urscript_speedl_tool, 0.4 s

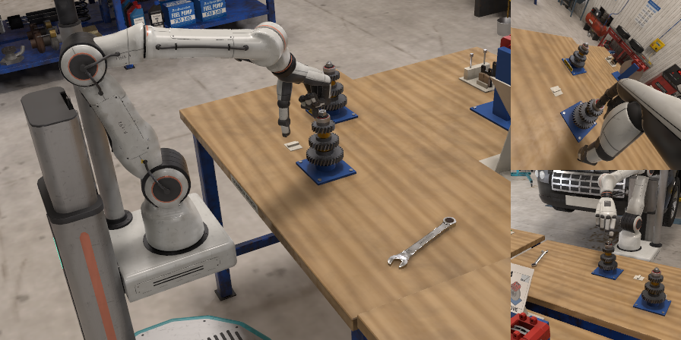R 45 808 1643, 0 100 0, 66 -1 75, 72, tips 21 0 177, 21 126 179, 9 62 105, -14 57 93, -30 55 85. Base. Camera 998, -5 50 86, 100 10 0

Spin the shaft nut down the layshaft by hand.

speedl(in_tool([-0.010, 0.058, -0.001, 0.00, 0.00, 0.00]), a=5)
rq_move(111)
set_thumb([0.000, 0.000, 0.000])
set_index([0.001, 0.012, -0.002])
set_middle([0.000, 0.000, 0.000])
set_ring([0.000, 0.000, 0.000])
set_little([0.000, 0.000, 0.000])
set_base([0.000, 0.000, 0.000])
